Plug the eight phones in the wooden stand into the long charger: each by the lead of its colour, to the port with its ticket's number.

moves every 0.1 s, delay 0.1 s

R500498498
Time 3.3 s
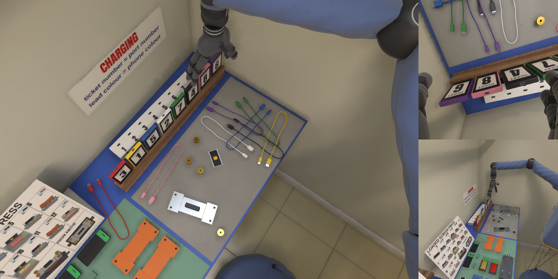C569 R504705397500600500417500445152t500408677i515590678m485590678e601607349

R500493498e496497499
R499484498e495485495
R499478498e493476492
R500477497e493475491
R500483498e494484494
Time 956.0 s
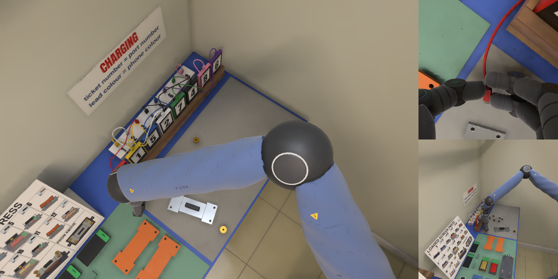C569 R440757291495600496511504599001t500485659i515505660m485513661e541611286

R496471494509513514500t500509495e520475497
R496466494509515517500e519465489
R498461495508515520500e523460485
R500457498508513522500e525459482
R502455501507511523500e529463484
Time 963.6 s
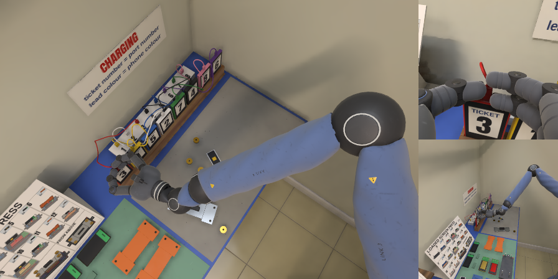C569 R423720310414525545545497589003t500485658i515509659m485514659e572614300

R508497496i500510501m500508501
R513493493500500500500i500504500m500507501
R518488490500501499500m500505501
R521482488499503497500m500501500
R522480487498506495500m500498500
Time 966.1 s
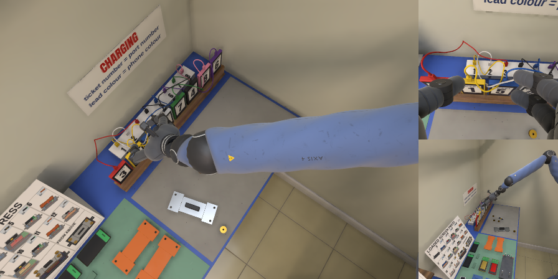C569 R450700329444572541559500581065t500456672i515543673m485544673e594582284

R499501492502500503500t500508492i500488487m500488487
R497503484504500505500t500512487i500488488m500488488
R495508469507500510500t500509490i500490493m500490493
R491513458510500514500t500505495i500492498m500492498
R484519457513500517500t500502499
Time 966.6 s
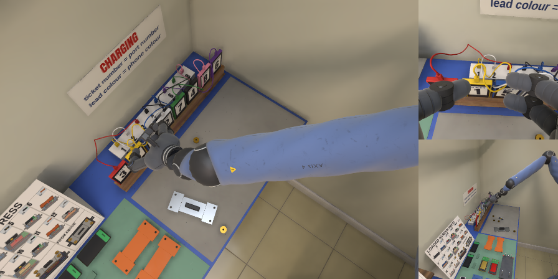C569 R448703320437562546559500581039t500468659i515529660m485529661e592586286

R477522463514500519500t500503500i500495500m500494500
R473524474513500519500t500505500i500495500m500495500
R473522487511500517500t500506500i500496500m500496500e467551524
R476519493510499515500i500497500
R481514495509499512500t500504500
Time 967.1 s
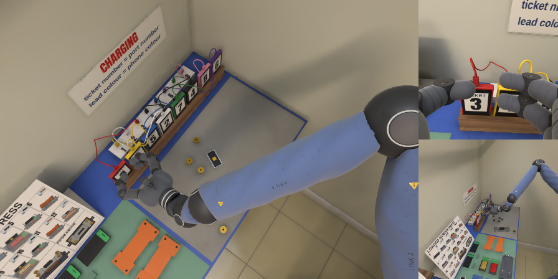C569 R434714306423530557559500581025t500474659i515521660m485521660e575608298

R487509498506500509500t500504500
R494503499503500505500t500501499i500498499m500498499
Rt500500499i500499500m500499500
Rt500501500i500501500
Ri500501500
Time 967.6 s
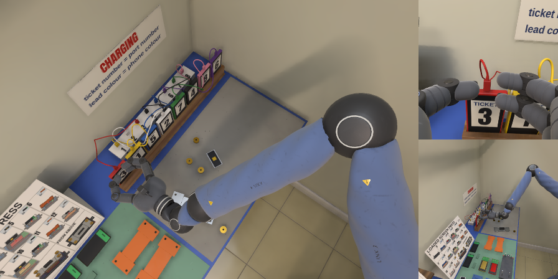C569 R429718306421518559560500580020t500477658i515520660m485520660e568613298

R500499500
R499499501
R498499503
R495500505
R493501506
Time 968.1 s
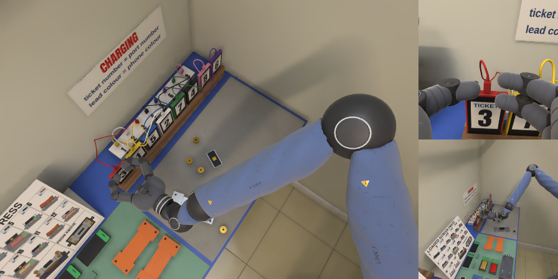C569 R428718307421518558559500580019t500478658i515520660m485520660e567614298

R491501507
R492500507
R495499504
R497498502
hold
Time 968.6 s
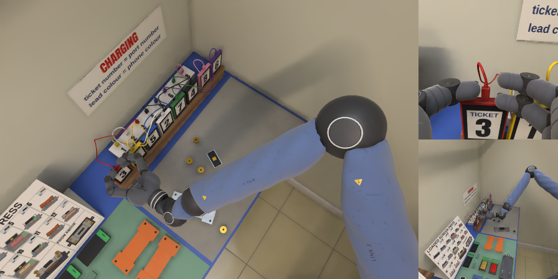C569 R424720311421518558559500580019t500478658i515520660m485520660e566617299

hold
Rt500501500i500499500m500498500
Rt500505500i500495500m500495500
Rm500495500
Rt500504500i500495500m500495500
Rt500503500i500495500m500495500
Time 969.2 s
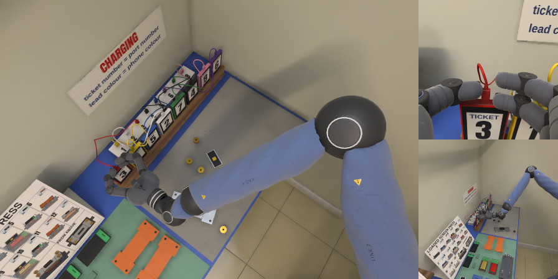C569 R423720311421518558559500581011t500483658i515516660m485516660e566617299

Rt500498500i500495500m500495500
Ri500495500m500495500
Ri500495500m500495500
Ri500495500m500499500
Rt500503499i500499499m500499498
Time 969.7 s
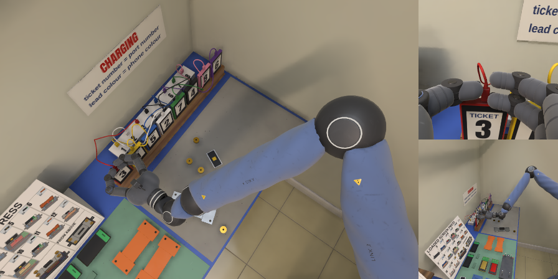C569 R423720311421518558559500581006t500481659i515509660m485509661e566617299

Rt500507497i500499498m500497497
Rt500509496i500497497m500494496
hold
Rt500508496i500496498m500490495
Rt500508496i500497499
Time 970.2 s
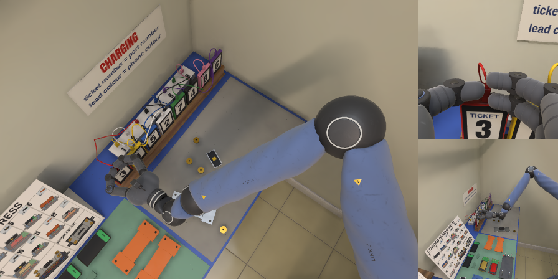C569 R423720311421518558559500581002t500484658i515505657m485511660e566617299

hold
Rt500508496m500489495
hold
hold
hold
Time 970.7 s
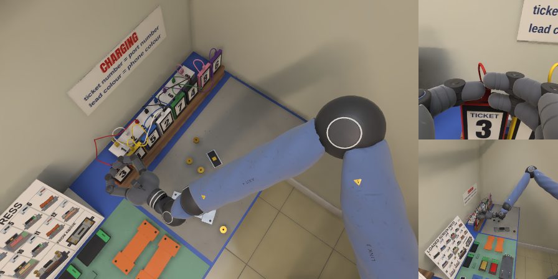C569 R423720311421518558559500581000t500484659i515503656m485511661e566617299

R501499499
R501500499
R501501499
R501502499
R501503499
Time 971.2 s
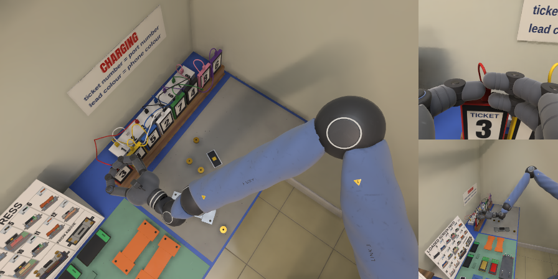C569 R423720311421517558559500580000t500485659i515503656m485511662e566617299

R502503499i500499500m500488493
R502504499
hold
R501505500
hold
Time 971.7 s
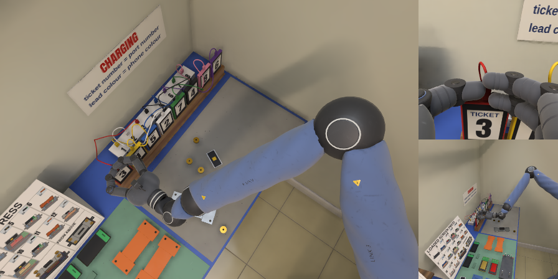C569 R423720311421517559559500580000t500485659i515502656m485511662e565618299

hold
R501501499t500507496m500491496
R501499499t500502499m500497499
R502498499t500499500i500501500m500501500
R502498499500500501500t500498500i500502500m500502500
R505497496t500496500i500504500m500504500
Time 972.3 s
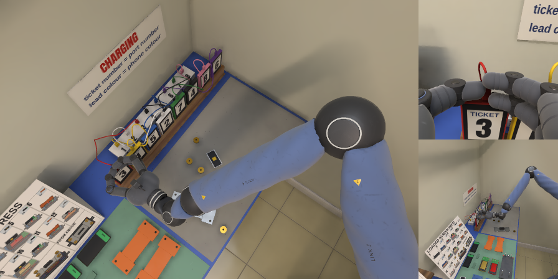C569 R423720311421518558559500581000t500484659i515502656m485511662e566617299

R510495493t500495500i500505500m500505500
R515493490t500493500i500514502m500510499
R519492487t500496500i500514503m500507499
R516493488i500511503
R511494491i500506502
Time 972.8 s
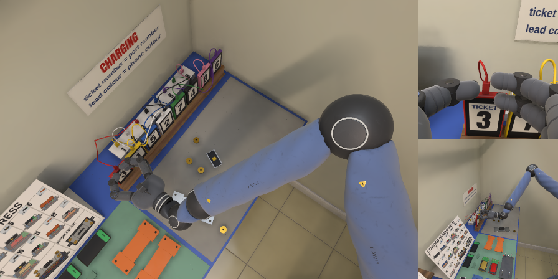C569 R430718306421517558559500581019t500477659i515517658m485521661e567611297

R506497496
Rt500501500
hold
Rm500499500
R502498499t500496500i500504500m500503499
R508497498500500499500t500488500i500513500m500512499
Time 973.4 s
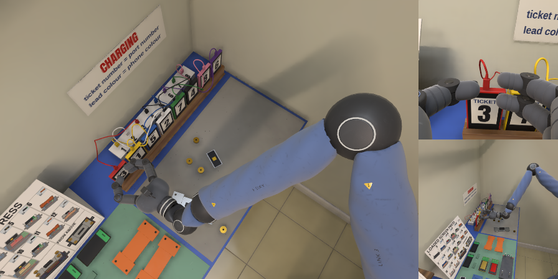C569 R431717305421517558559500581021t500478659i515520660m485521661e568610297

R516496497499500498500t500484506i500520511m500520510
R529493495497500497500t500480515i500524518m500524518
R541492496497500496500t500475516i500521514m500521514
R548492503497500495500t500473510i500520506m500520506
R550493511496500495500t500474504i500521502m500520502e528465484
